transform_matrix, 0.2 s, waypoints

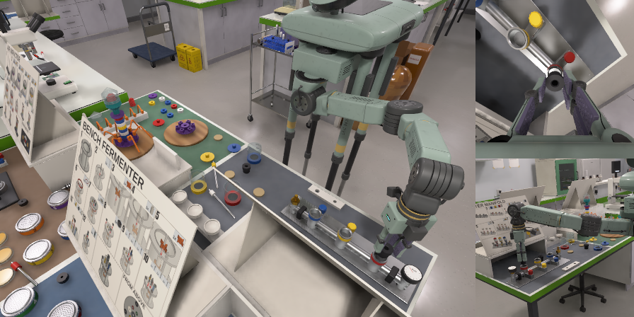R 591 497 117, 0 0 -100, -71 71 0, 30. Base. Camera 1098 486 729, -52 -54 -66, -71 70 -2
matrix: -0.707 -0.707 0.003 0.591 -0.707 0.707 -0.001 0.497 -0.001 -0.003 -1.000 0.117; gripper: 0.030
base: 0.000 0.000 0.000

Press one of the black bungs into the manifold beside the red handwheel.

matrix: -0.707 -0.707 0.004 0.591 -0.707 0.707 -0.002 0.497 -0.001 -0.004 -1.000 0.111; gripper: 0.021
